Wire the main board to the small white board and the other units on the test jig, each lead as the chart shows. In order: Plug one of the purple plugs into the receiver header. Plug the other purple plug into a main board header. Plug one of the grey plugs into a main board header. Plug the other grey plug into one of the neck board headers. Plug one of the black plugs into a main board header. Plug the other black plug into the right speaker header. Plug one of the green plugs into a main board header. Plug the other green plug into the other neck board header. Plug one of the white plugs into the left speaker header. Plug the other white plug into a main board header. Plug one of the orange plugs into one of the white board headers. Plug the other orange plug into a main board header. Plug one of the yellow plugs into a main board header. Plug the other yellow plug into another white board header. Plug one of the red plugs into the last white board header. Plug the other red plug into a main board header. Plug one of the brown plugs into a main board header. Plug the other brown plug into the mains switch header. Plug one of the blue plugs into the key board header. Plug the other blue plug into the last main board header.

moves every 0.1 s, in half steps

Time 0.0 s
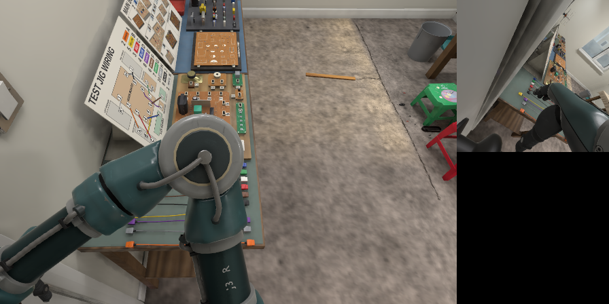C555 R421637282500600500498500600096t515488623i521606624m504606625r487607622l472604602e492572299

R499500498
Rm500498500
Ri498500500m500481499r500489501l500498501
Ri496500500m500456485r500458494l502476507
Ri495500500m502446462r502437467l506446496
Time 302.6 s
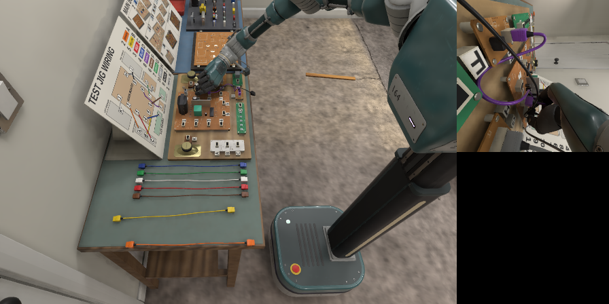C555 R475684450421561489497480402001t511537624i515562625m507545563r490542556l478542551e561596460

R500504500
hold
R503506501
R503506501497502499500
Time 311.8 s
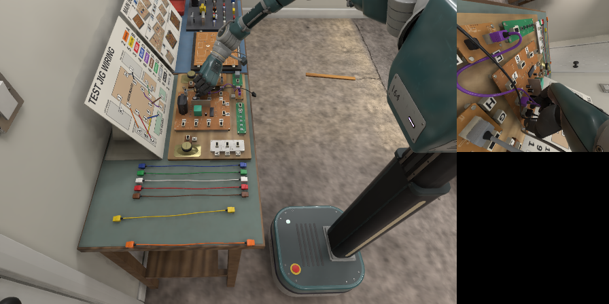C555 R474683449433574499502500400012t515528624i516566625m506543574r490540566l479539559e559587462

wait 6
R502496496
R501492497
R502488499
R502486499
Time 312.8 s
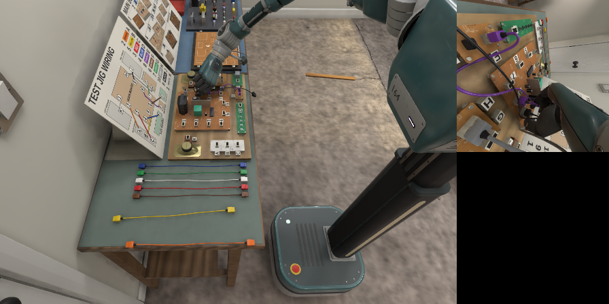C555 R474682449433574499502500400012t515528624i516566625m506543574r490540566l479539559e560586462

R499486498
R499488498
R499488498
R498488497
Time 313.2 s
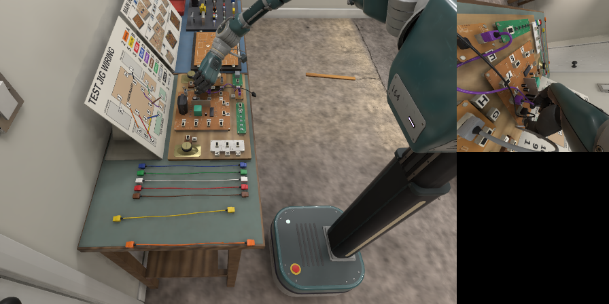C555 R474679449433574499502500400012t515528624i516566625m506543574r490540566l479539559e560585462

R495490496
R494492497
R494494497
R492496498e484500493
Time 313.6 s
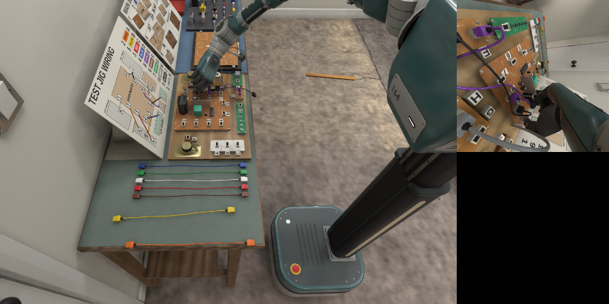C555 R472678449433574499502500400012t515528624i516566625m506543574r490540566l479539559e560584462

R491498496
R490498494500500500500
R494502497
R495504499
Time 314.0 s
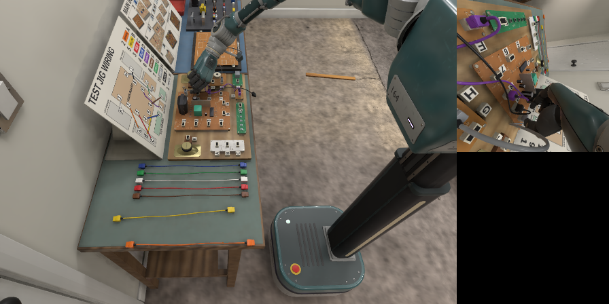C555 R470678448433574499502500400012t515528624i516566625m506543574r490540566l479539559e557584461

R495506499
R496506498
R496506498
R496506498
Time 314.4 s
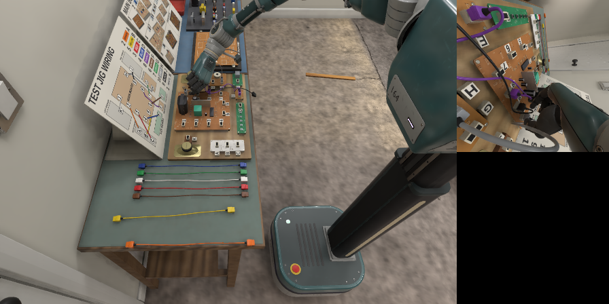C555 R468680448433574499502500400012t515528624i516566625m506543574r490540566l479539559e555586460

R495506499
R494506497
R494506497
R494504497
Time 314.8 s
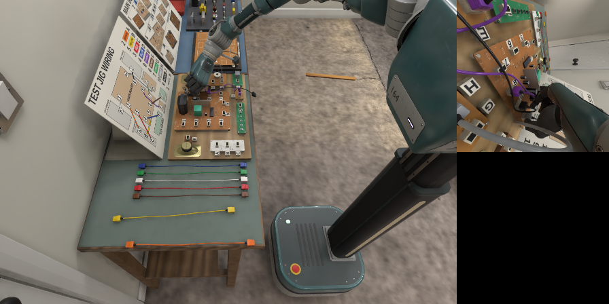C555 R466682448433574499502500400012t515528624i516566625m506543574r490540566l479539559e553588458

R492500498
R492500498
R492502498
R492502498
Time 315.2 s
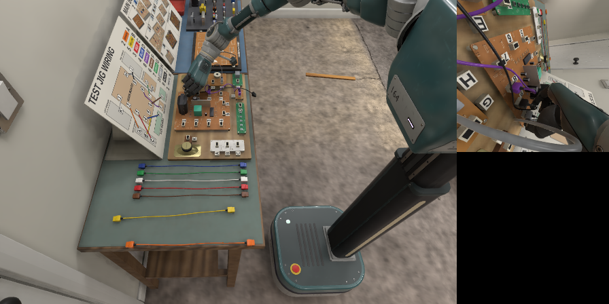C555 R464683448433574499502500400012t515528624i516566625m506543574r490540566l479539559e551590456

R495500499
hold
hold
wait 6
Rt500503500i500497500
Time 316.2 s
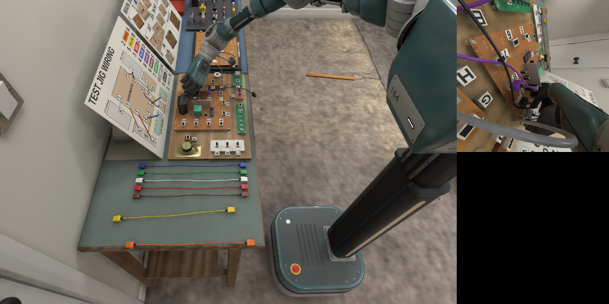C555 R463683448433574499502500400012t515528624i516566625m506543574r490540566l479539559e550590455

Rt500504500i500495500
Rt500504500
Rt500504500i500495500
Rt499499500i500495500
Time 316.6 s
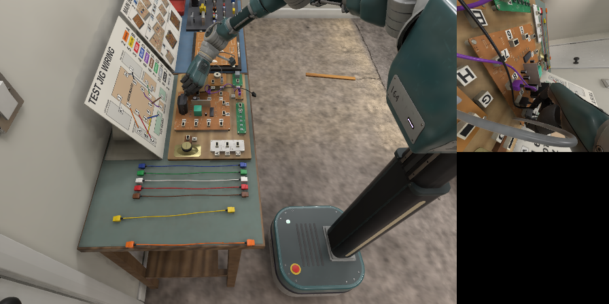C555 R463683449433574499502500400005t515532624i516561626m506543575r490540566l479539559e550590455

Rt500498500i501495500
Rt500506498i501494498m500500499
Rt501515496i502487495m500500497r500501498l500501498
R502498499t502523493i503481492r500500497l501500497
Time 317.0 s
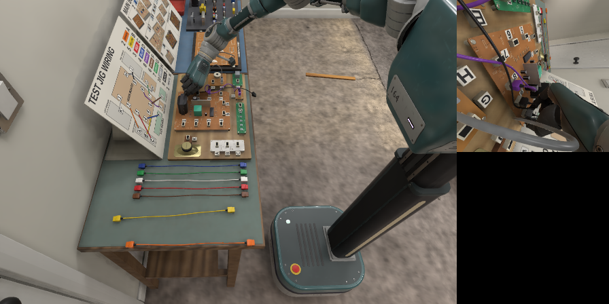C555 R463683448433574499502500400004t515532624i516558625m506543573r490540565l479539559e550590455

Rt502523492i504480491m500500497r500500497l501500497
Rm500500497r500500497l501501498
Ri502479491m500500497r500500497l500500498
Rm500500497r500500497l500500498
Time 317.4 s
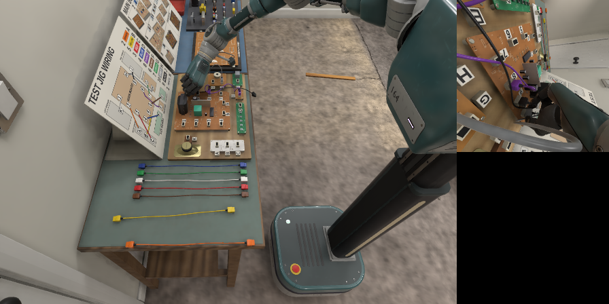C555 R463683448433574499502500400002t514534624i517559625m506543569r490540561l479540555e550590455

Rm500500497r500500497l500500498
R501496497
Rm500500497r500501497l500501498
hold
hold
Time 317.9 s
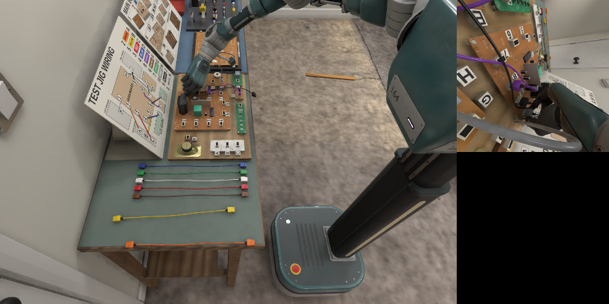C555 R463683448433574499502500400002t514534624i516559625m506543565r491541557l479541552e550590455

R501498497498502501500m500501498r499501499l500501499
R503500498497502499500
R503502498497502499500
R503504498497502499500m500501499r500502499
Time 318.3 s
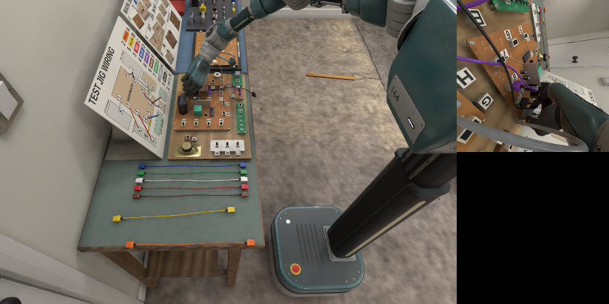C555 R463683448433575498500498400003t513534624i516559625m506545563r490542556l478542551e550591455

R503504498497502499500
R503504498497502499500
R503506498497502499500
R503506498497502499500
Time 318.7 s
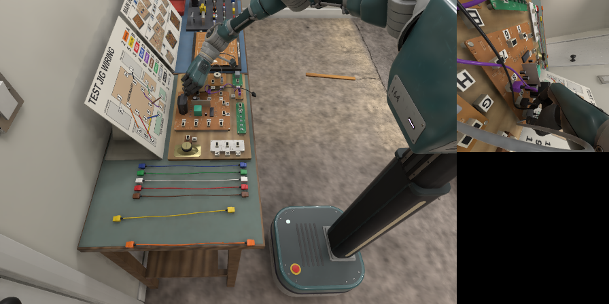C555 R463683448433575498499496400003t512534624i516559625m506545563r490543556l478542551e550592455

R503506498497502499500
R503508498
R503508498500500500500
hold
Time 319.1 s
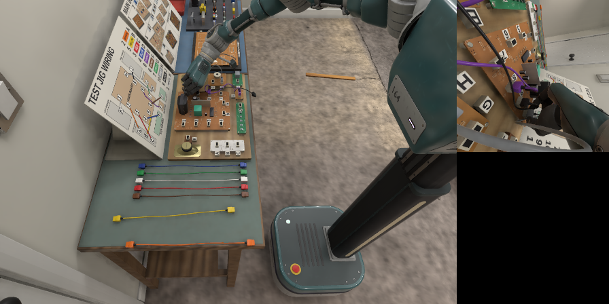C555 R463684449433574497498494400003t512534624i516559625m506545563r490543556l478542551e550593455

hold
hold
hold
hold
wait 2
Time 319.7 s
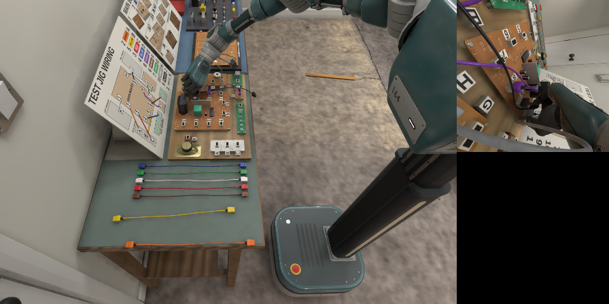C555 R463684449433574497498494400003t512534624i516559625m506545563r490543556l478542551e550593455

R505506497499500498500
R505508497497502499500
hold
R508508498499502498500
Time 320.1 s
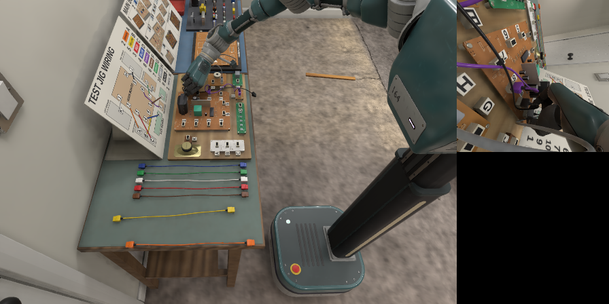C555 R463684449433574497497493400003t512534624i516559625m506545563r490543556l478542551e550593455

R508510498497502499500
hold
R507510496499500498500
R507510496498500497500
